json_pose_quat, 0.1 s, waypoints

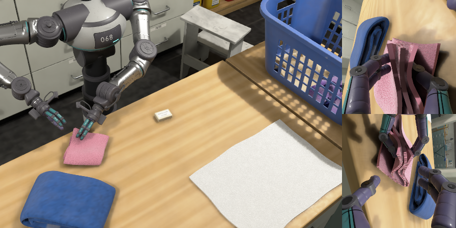R 309 -304 59, 84 31 -44, 49 -8 87, 44, tips 0 -28 96, 8 27 97, -8 27 96. L 369 -271 38, 33 -85 -41, -58 16 -80, 15, tips 0 13 96, 8 -13 97, -8 -14 97. Camera 1234 -649 1076, -53 46 -71, 61 79 5
{"right": {"position": [0.309, -0.304, 0.059], "rotation": [0.248, 0.566, 0.633, 0.466], "gripper": 0.044, "thumb": [0.000, -0.028, 0.096], "index": [0.008, 0.027, 0.097], "middle": [-0.008, 0.027, 0.096]}, "left": {"position": [0.369, -0.271, 0.038], "rotation": [0.034, 0.355, -0.760, 0.543], "gripper": 0.015, "thumb": [0.000, 0.013, 0.096], "index": [0.008, -0.013, 0.097], "middle": [-0.008, -0.014, 0.097]}}

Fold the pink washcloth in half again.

{"right": {"position": [0.310, -0.303, 0.059], "middle": [-0.008, 0.028, 0.096]}, "left": {"position": [0.368, -0.271, 0.038], "rotation": [0.035, 0.355, -0.761, 0.543], "gripper": 0.000, "thumb": [0.000, 0.008, 0.096], "index": [0.008, -0.008, 0.097], "middle": [-0.008, -0.009, 0.097]}}
